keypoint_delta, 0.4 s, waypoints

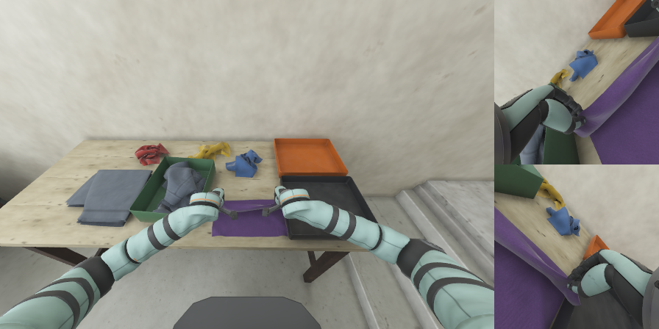R 117 548 351, 0 100 9, 0 -9 100, 0, tips 13 34 103, 18 44 105, 3 43 105. L -100 551 344, 0 100 10, 0 10 -100, 0, tips 13 -35 103, 18 -44 105, 4 -43 105. Base. Head 0 40. Camera 1429, 0 70 71, 100 0 0

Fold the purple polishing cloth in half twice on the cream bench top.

R501531460501499517501497517t501510497i499491496m500497499 L502532456500499517500496517t501491496i499507497m499502499 B500500500
